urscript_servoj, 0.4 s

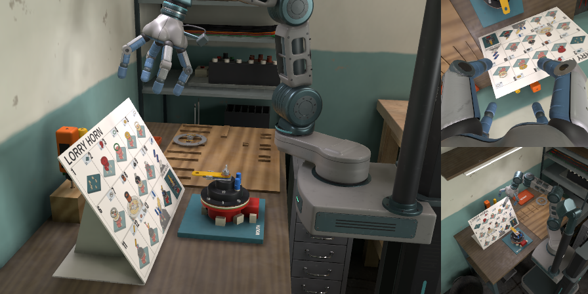R joints 39 -62 1 82 -13 76 10, 554 87 330, 30 19 -94, 84 41 35, 122, tips 0 -70 157, 71 0 158, 0 71 158, -71 0 158. Torso joints 582. Base. Camera 260 1147 582, 11 -93 -36, -99 -12 2
servoj([0.6795, -1.0870, 0.0238, 1.4264, -0.2274, 1.3307, 0.1760])
rq_move(61)
set_thumb([0.000, -0.070, 0.157])
set_index([0.071, 0.000, 0.158])
set_middle([0.000, 0.071, 0.158])
set_ring([-0.071, 0.000, 0.158])
set_torso([0.582])
set_base([0.000, 0.000, 0.0000])

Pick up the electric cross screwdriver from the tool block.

servoj([0.5712, -1.0171, 0.1105, 1.2966, -0.0887, 1.3288, 0.3644])
rq_move(84)
set_thumb([0.000, -0.062, 0.157])
set_index([0.064, 0.000, 0.157])
set_middle([0.000, 0.064, 0.157])
set_ring([-0.064, 0.000, 0.157])
set_base([0.000, 0.000, 0.0003])
